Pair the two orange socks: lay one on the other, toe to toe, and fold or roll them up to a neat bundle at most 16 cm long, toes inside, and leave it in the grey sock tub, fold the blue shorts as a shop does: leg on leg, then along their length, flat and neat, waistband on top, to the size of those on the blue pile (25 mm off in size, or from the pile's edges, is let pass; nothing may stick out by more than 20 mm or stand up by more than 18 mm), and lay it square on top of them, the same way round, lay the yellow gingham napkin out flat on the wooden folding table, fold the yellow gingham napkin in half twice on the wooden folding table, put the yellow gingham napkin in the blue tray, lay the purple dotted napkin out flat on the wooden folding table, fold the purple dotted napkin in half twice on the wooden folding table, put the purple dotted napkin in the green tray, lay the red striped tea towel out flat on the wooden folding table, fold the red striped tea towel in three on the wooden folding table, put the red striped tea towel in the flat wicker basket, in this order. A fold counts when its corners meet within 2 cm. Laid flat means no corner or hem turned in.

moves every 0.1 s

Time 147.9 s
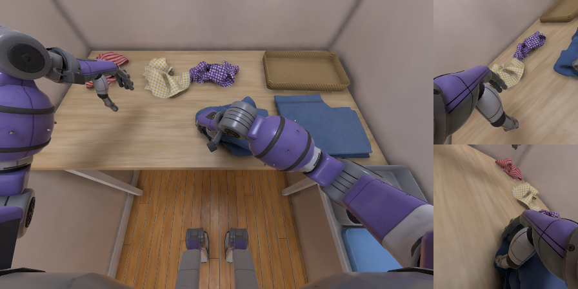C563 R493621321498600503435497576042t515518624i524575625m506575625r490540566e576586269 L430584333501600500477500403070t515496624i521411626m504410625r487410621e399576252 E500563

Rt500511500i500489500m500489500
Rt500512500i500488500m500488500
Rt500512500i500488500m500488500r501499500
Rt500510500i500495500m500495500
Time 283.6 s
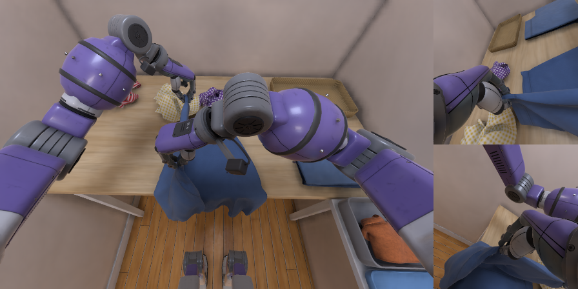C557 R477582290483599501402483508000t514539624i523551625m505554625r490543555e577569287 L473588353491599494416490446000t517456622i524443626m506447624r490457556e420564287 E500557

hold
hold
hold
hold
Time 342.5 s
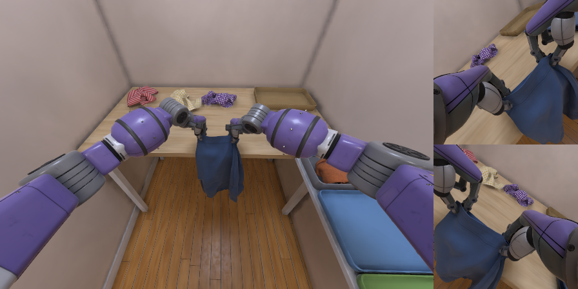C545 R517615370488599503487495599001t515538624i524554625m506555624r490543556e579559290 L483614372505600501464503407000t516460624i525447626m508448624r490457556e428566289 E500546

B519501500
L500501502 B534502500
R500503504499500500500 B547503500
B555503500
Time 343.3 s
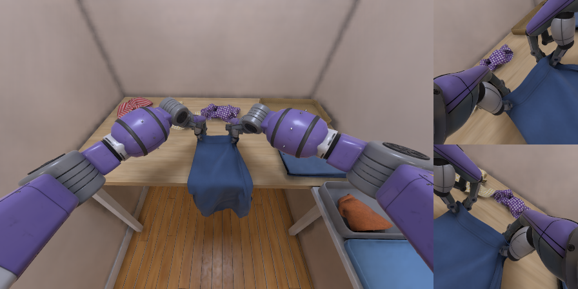C546 R517615369488599503487496599001t515538624i524554625m506555624r490543556e579559287 L483614372505600500464502407000t516460624i525447626m508448624r490457556e428566286 E500546

B533502500
R500498498 B518501500
hold
hold
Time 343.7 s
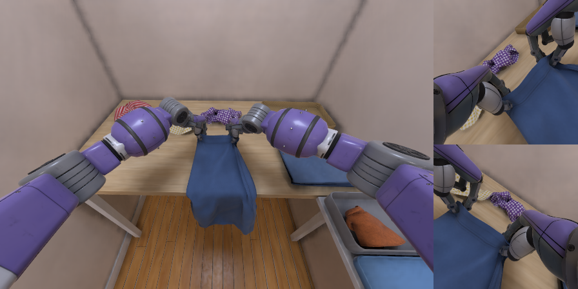C545 R517615369488599503487496599001t515538624i524554625m506555624r490543556e579559291 L483614372505600500464502407000t516460624i525447626m508448624r490457556e428566289 E500546

hold
hold
hold
hold
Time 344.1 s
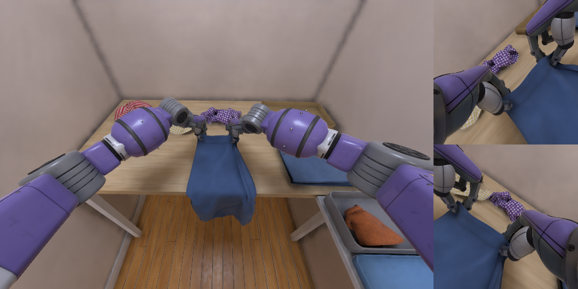C545 R517615369488599503487496599001t515538624i524554625m506555624r490543556e579559290 L483614372505600500464502407000t516460624i525447626m508448624r490457556e428566288 E500546

hold
hold
hold
hold
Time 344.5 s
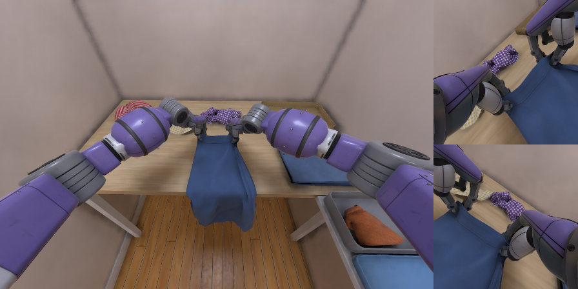C545 R517615369488599503487496599001t515538624i524554625m506555624r490543556e579559290 L483614372505600500464502407000t516460624i525447626m508448624r490457556e428566289 E500546

hold
hold
hold
hold
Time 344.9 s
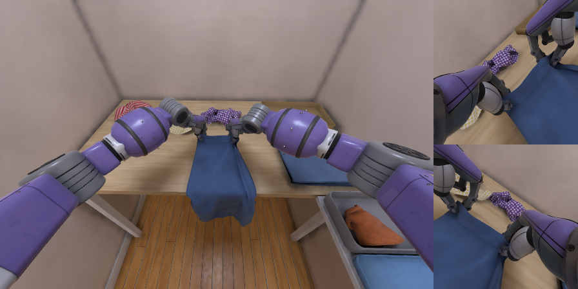C545 R517615369488599503487496599001t515538624i524554625m506555624r490543556e579559290 L483614372505600501464502407000t516460624i525447626m508448624r490457556e428566289 E500546

hold
hold
hold
hold
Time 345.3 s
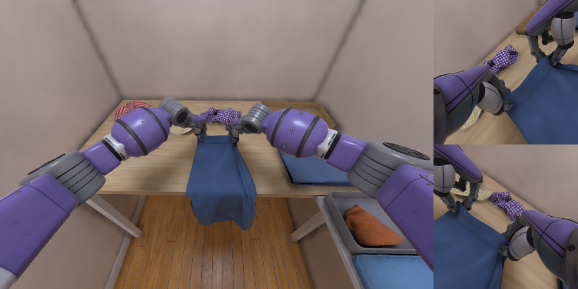C545 R517615369488599503487496599001t515538624i524554625m506555624r490543556e579559290 L483614372505600501464502407000t516460624i525447626m508448624r490457556e428566289 E500546

hold
hold
hold
hold
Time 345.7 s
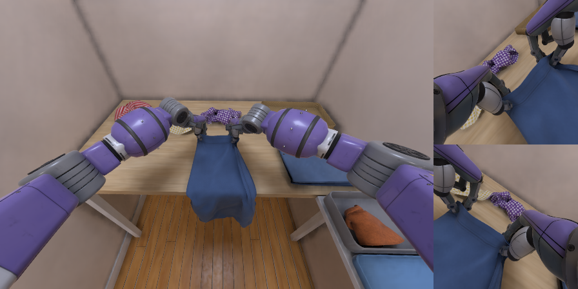C545 R517615369488599503487496599001t515538624i524554625m506555624r490543556e579559290 L483614372505600501464502407000t516460624i525447626m508448624r490457556e428566289 E500546

hold
hold
hold
hold
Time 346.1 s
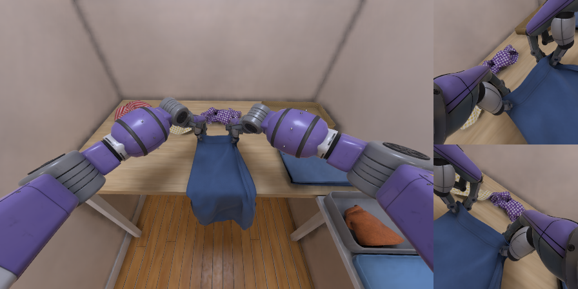C545 R517615369488599503487496599001t515538624i524554625m506555624r490543556e579559290 L483614372505600501464502407000t516460624i525447626m508448624r490457556e428566289 E500546

hold
hold
hold
hold
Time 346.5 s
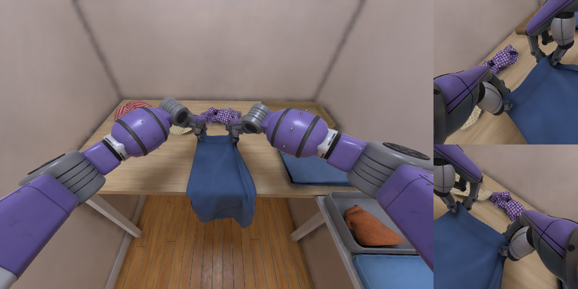C545 R517615369488599503487496599001t515538624i524554625m506555624r490543556e579559290 L483614372505600501464502407000t516460624i525447626m508448624r490457556e428566289 E500546

hold
hold
hold
hold
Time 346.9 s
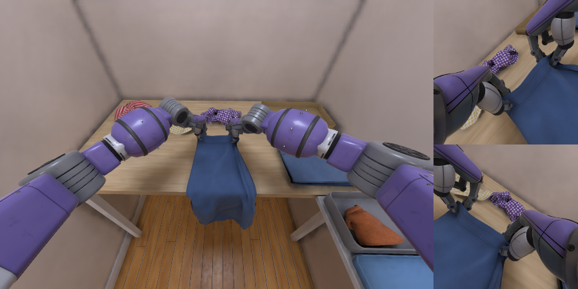C545 R517615369488599503487496599001t515538624i524554625m506555624r490543556e579559290 L483614372505600501464502407000t516460624i525447626m508448624r490457556e428566289 E500546

hold
hold
hold
hold
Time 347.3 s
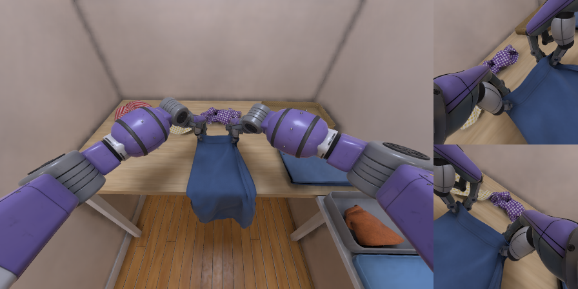C545 R517615369488599503487496599001t515538624i524554625m506555624r490543556e579559290 L483614372505600501464502407000t516460624i525447626m508448624r490457556e428566289 E500546

hold
hold
hold
hold
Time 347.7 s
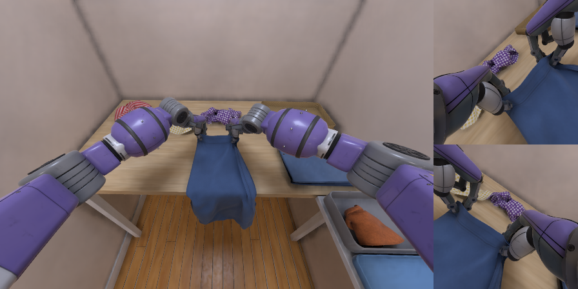C545 R517615369488599503487496599001t515538624i524554625m506555624r490543556e579559290 L483614372505600501464502407000t516460624i525447626m508448624r490457556e428566289 E500546

hold
hold
hold
B509500500
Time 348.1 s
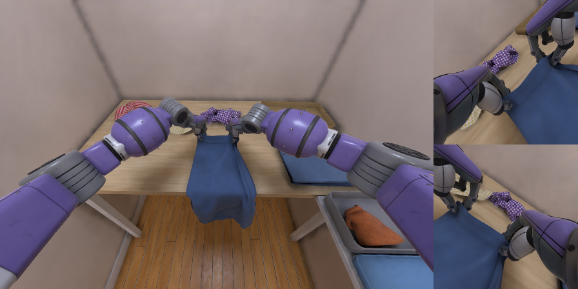C545 R517615370488599503487496599001t515538624i524554625m506555624r490543556e579559291 L483614372505600501464503407000t516460624i525447626m508448624r490457556e428566289 E500546

B525500501
B539500502
B545500502
B539500501
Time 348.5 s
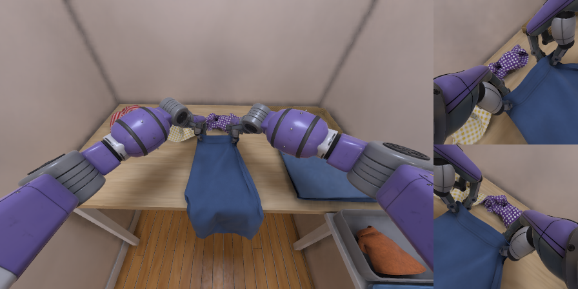C546 R517615369488599502487496599001t515538624i524554625m506555624r490543556e580559287 L483615372505600500464502407000t516460624i525447626m508448624r490457556e428566285 E500546

B525500500
hold
hold
hold
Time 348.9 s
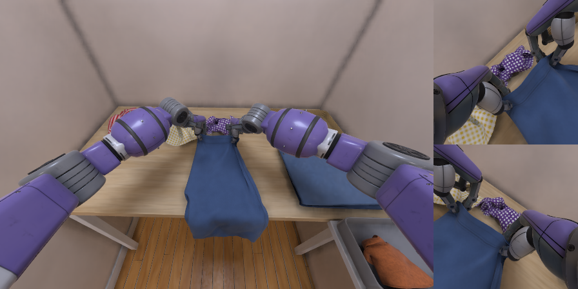C545 R517615370488599503487496599001t515538624i524554625m506555624r490543556e579559291 L483614373505600501464503407000t516460624i525447626m508448624r490457556e428566289 E500546

hold
hold
hold
hold
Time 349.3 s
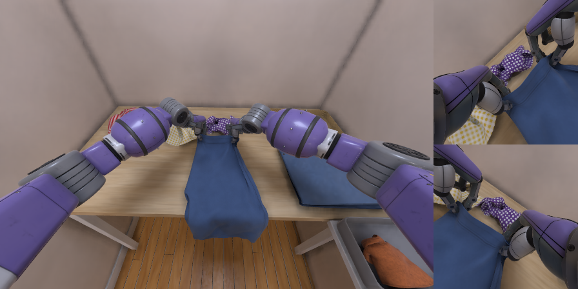C545 R517615369488599503487496599001t515538624i524554625m506555624r490543556e579559290 L483614372505600501464502407000t516460624i525447626m508448624r490457556e428566289 E500546

hold
hold
hold
hold
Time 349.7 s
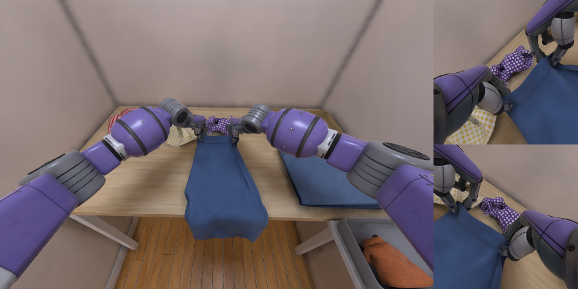C545 R517615369488599503487496599001t515538624i524554625m506555624r490543556e579559290 L483614372505600501464502407000t516460624i525447626m508448624r490457556e428566289 E500546

R500503500499500500500 L500503500499500500500
R500506501497499500500 L500507500497499500500
R500511502495499499500 L499511501495499499500
R501513503494499499500 L499513501493499499500
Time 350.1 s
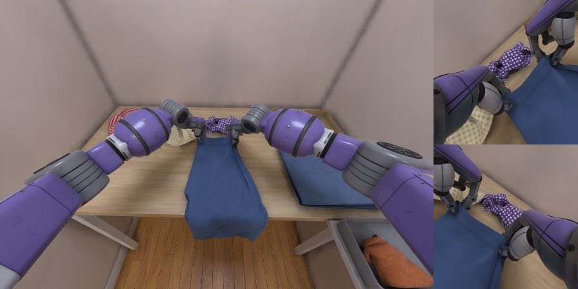C545 R517618370489599497486501599001t515538624i524554625m506555624r490543556e577559291 L483618372506600495465498406000t516460624i525447626m508448624r490457556e430566289 E500546

R501514503493499499500 L500515501493499499500
R501513503493499500500 L500515501494498499500
R500511502494499500500 L500513501495498499500
R500508502496499500500 L499508501496499500500
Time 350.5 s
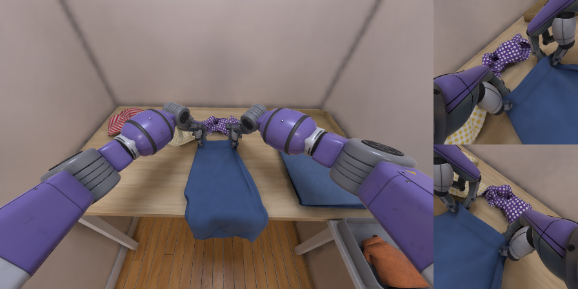C545 R518624370489599488484511598001t515538624i524554625m506555624r490543556e572560293 L483624372508599486467490406000t516460624i524447626m508448624r490457556e435566291 E500546

L499504500
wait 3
L500500500
hold
R501501499
